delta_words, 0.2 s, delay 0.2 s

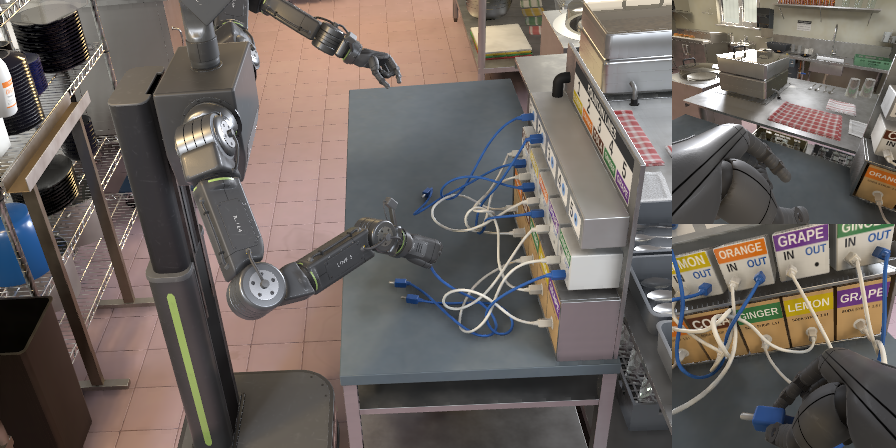R 118 1042 1443, 16 66 74, 93 16 -34, 4, tips 10 27 104, 14 50 105, 6 38 53, -8 36 47, -18 35 43. L 73 845 1926, 44 71 -56, -78 -1 -62, 15, tips 13 -20 104, 13 -59 105, 5 -36 63, -8 -34 55, -18 -33 50. Base. Camera 1178, -5 55 83, 100 9 0

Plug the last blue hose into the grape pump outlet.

R right 23 up 25 near 28 tipaway 3 cw 18 tipleft 3 close 4t507528487i504473486m500500500r500500500l501499501 L right 0 close 1t501500500i500500500m500500500r500500500l500500500 B500500500
